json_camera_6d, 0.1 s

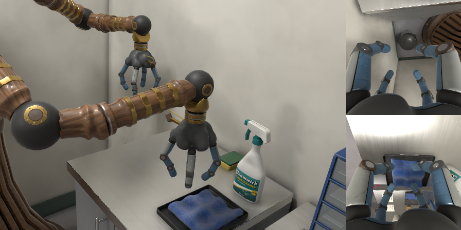R 49 176 1046, -7 91 42, 99 10 -4, 73, tips 0 -47 179, 47 0 179, 0 46 179, -47 0 179. L -153 -123 1576, -8 90 42, -19 40 -90, 99, tips 0 60 179, 60 0 179, 0 -59 179, -59 0 179. Camera 735, 8 -90 -42
{"right": {"position": [0.049, 0.176, 1.046], "rotation": [0.078, -0.413, 0.908, 0.994, 0.096, -0.042], "gripper": 0.073, "thumb": [0.000, -0.047, 0.179], "index": [0.047, 0.000, 0.179], "middle": [0.000, 0.046, 0.179], "ring": [-0.047, 0.000, 0.179]}, "left": {"position": [-0.153, -0.123, 1.576], "rotation": [0.979, 0.150, -0.137, -0.187, 0.402, -0.896], "gripper": 0.099, "thumb": [0.000, 0.060, 0.179], "index": [0.060, 0.000, 0.179], "middle": [0.000, -0.059, 0.179], "ring": [-0.059, 0.000, 0.179]}}

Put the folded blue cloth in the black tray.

{"right": {"position": [0.017, 0.153, 1.061], "rotation": [0.079, -0.414, 0.907, 0.994, 0.105, -0.038], "gripper": 0.074, "thumb": [0.000, -0.047, 0.179], "index": [0.047, 0.000, 0.179], "middle": [0.000, 0.047, 0.179], "ring": [-0.047, 0.000, 0.179]}, "left": {"position": [-0.153, -0.123, 1.576], "rotation": [0.979, 0.150, -0.137, -0.187, 0.403, -0.896], "gripper": 0.099, "thumb": [0.000, 0.059, 0.179], "index": [0.060, 0.000, 0.179], "middle": [0.000, -0.059, 0.179], "ring": [-0.059, 0.000, 0.179]}}
